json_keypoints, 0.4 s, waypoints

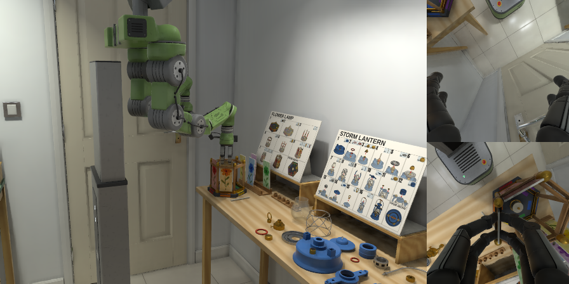R 461 76 983, 1 2 -100, 49 87 2, 0, tips 19 -4 146, 18 8 146, -18 7 146, -18 -5 146. L 399 524 1094, 0 0 -100, -85 53 0, 126, tips 18 96 131, 18 -96 133, -18 -97 133, -18 96 132. Base. Camera -288 -1466 1431, 39 90 -20, 92 -40 2
{"right": {"points": [459.6, 73.6, 1102.9, 455.7, 67.6, 982.7, 465.6, 85.0, 983.2], "thumb": [18.6, -4.2, 145.8], "index": [18.4, 7.6, 146.0], "middle": [-18.4, 6.6, 145.9], "ring": [-18.4, -5.2, 146.1]}, "left": {"points": [399.1, 524.3, 1214.5, 337.1, 563.3, 1094.6, 460.7, 485.2, 1094.4], "thumb": [18.4, 96.0, 130.9], "index": [18.4, -95.7, 132.7], "middle": [-18.4, -96.5, 132.7], "ring": [-18.4, 96.5, 132.3]}, "base": [0.0, 0.0, 0.000]}

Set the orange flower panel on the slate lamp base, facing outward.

{"right": {"points": [459.0, 72.1, 1096.9, 454.9, 65.8, 976.7, 464.8, 83.2, 977.1], "thumb": [18.5, 25.9, 124.8], "index": [18.4, -36.4, 110.1], "middle": [-18.4, -36.0, 110.6], "ring": [-18.4, 37.7, 110.2]}, "left": {"points": [397.9, 523.2, 1213.9, 336.9, 562.6, 1093.8, 459.8, 484.1, 1094.1], "index": [18.4, -96.9, 131.8], "middle": [-18.4, -96.7, 132.5], "ring": [-18.4, 96.8, 132.1]}, "base": [0.0, -0.1, 0.000]}
